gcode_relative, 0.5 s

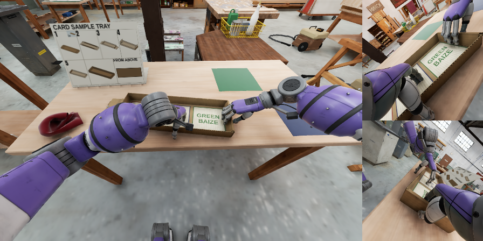R 500 -200 856, 1 20 -98, 6 98 20, 10, tips 17 46 122, 22 71 127, 4 71 125, -14 70 122. L 462 26 859, -3 1 -100, -96 28 3, 80, tips 15 1 124, 21 -94 125, 4 -94 125, -13 -95 122. Base. Camera 171 3 1273, 62 3 -78, 4 -100 0

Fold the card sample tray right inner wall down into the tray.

T1 G91 G1 X-0.3 Y-2.6 Z-0.3 A0.8 B0.2 C0.2 S0.1
T2 G91 G1 X0.0 Y0.0 Z0.0 A0.0 B0.0 C0.0 S80.1
